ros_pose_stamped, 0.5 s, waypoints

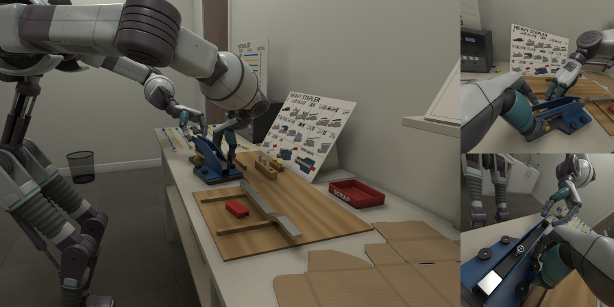R 661 -115 47, -3 -1 -100, -55 84 1, 33, tips 21 31 153, 34 85 154, 9 85 154. L 560 -3 103, 11 -69 -71, -99 -16 0, 17, tips 21 -32 153, 23 -84 155, 9 -55 93. Camera 534 -1143 385, 14 95 -30, 99 -14 0
right_pose: {position: {x: 0.6607, y: -0.1153, z: 0.0468}, orientation: {x: 0.287, y: -0.958, z: 0.000, w: 0.017}}
right_gripper: {position: 0.0332}
right_thumb: {thumb_x: 0.0211, thumb_y: 0.0312, thumb_z: 0.1532}
right_index: {index_x: 0.0336, index_y: 0.0849, index_z: 0.1544}
right_middle: {middle_x: 0.0094, middle_y: 0.0848, middle_z: 0.1544}
left_pose: {position: {x: 0.5597, y: -0.0029, z: 0.1030}, orientation: {x: 0.706, y: -0.598, z: 0.290, w: 0.246}}
left_gripper: {position: 0.0173}
left_thumb: {thumb_x: 0.0213, thumb_y: -0.0317, thumb_z: 0.1533}
left_index: {index_x: 0.0229, index_y: -0.0841, index_z: 0.1547}
left_middle: {middle_x: 0.0086, middle_y: -0.0546, middle_z: 0.0931}

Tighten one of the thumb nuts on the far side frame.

right_pose: {position: {x: 0.6605, y: -0.1166, z: 0.0432}, orientation: {x: 0.287, y: -0.958, z: 0.000, w: 0.016}}
right_gripper: {position: 0.0295}
right_thumb: {thumb_x: 0.0211, thumb_y: 0.0352, thumb_z: 0.1532}
right_index: {index_x: 0.0336, index_y: 0.0819, index_z: 0.1544}
right_middle: {middle_x: 0.0094, middle_y: 0.0818, middle_z: 0.1544}
left_pose: {position: {x: 0.5598, y: -0.0029, z: 0.1030}, orientation: {x: 0.706, y: -0.598, z: 0.290, w: 0.246}}
left_gripper: {position: 0.0166}
left_thumb: {thumb_x: 0.0215, thumb_y: -0.0312, thumb_z: 0.1528}
left_index: {index_x: 0.0228, index_y: -0.0834, index_z: 0.1547}
left_middle: {middle_x: 0.0086, middle_y: -0.0545, middle_z: 0.0931}
